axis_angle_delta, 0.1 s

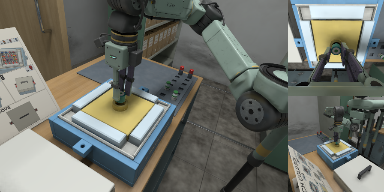R 605 140 966, 0 0 -100, 0 -100 0, 28. Base. Camera 382 494 1260, 31 -75 -58, -87 -47 13

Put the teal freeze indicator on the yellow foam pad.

position: -0.1 -0.1 -0.4; gripper: 2.2
base: 0.0 0.0 0.0
